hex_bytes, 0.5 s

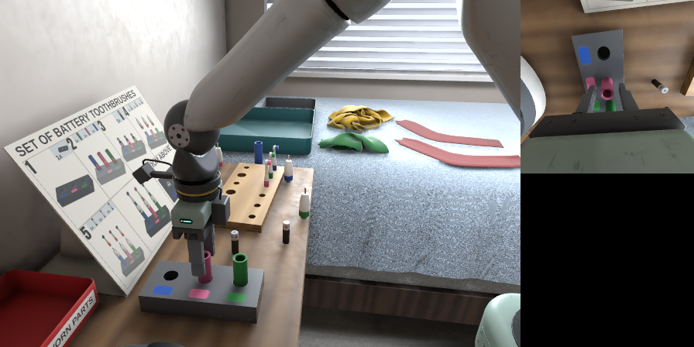R -95 391 504, 0 100 0, 17 0 99, 42. Base. Camera 467, 0 43 90, 100 1 0

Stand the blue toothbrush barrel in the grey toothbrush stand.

806A865758008008009D6800800800
